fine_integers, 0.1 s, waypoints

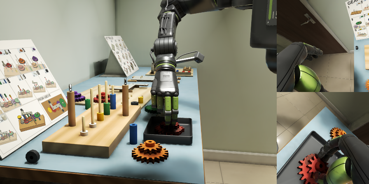R 295 -216 865, 0 0 -100, 42 91 0, 29, tips 15 25 124, 24 69 125, 6 69 125, -10 40 64, -21 39 58. L 424 -45 1273, 0 0 -100, -100 0 0, 96, tips 15 12 123, 21 -106 124, 4 -106 125, -13 -107 122, -28 -104 102. Base. Camera 665 493 1108, -35 -91 -20, -93 36 0
29469,-21615,86506,-6819,-30654,41,2901,1518,2475,12420,2379,6880,12493,637,6871,12538,-990,4023,6360,-2114,3896,5756,42424,-4514,127263,-22216,22213,45,9600,1502,1198,12309,2112,-10564,12424,397,-10618,12530,-1256,-10691,12154,-2815,-10436,10223,0,0,0

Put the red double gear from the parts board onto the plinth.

29663,-22394,91217,-6734,-30673,56,2972,1537,2453,12429,2377,6890,12491,633,6847,12544,-989,4014,6620,-2095,3898,5904,42400,-4509,127275,-22217,22212,22,9600,1502,1196,12309,2112,-10564,12424,397,-10618,12530,-1256,-10691,12154,-2815,-10436,10223,-42,26,-1
